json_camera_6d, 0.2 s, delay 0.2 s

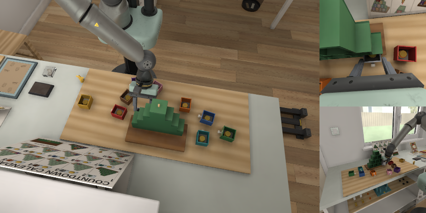R -74 13 850, -10 81 58, -98 -17 7, 55. Base. Camera 819, 2 -46 -89
{"arm": {"position": [-0.074, 0.013, 0.850], "rotation": [-0.149, 0.561, -0.814, -0.984, -0.166, 0.066], "gripper": 0.055}, "base": [0.000, 0.000, 0.000]}

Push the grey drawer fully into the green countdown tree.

{"arm": {"position": [-0.071, 0.002, 0.865], "rotation": [-0.150, 0.560, -0.815, -0.984, -0.167, 0.066], "gripper": 0.055}, "base": [0.000, 0.000, 0.000]}
